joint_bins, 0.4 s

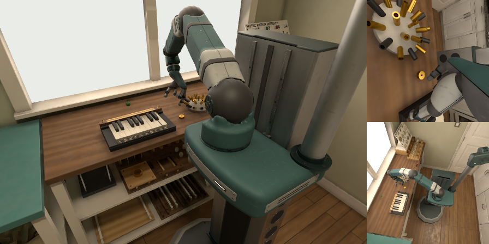R joints 104 59 65 87 128, -50 -521 88, 49 -2 -87, -44 86 -26, 50, tips 15 2 125, 15 90 126, 6 44 74. Torso joints 648. Base. Camera 399 358 574, -42 -73 -54, -87 50 0

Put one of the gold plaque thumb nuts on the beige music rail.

136 92 192 50 34 78 128 139 128 128 119 128 128 128 128 128 128 128 128
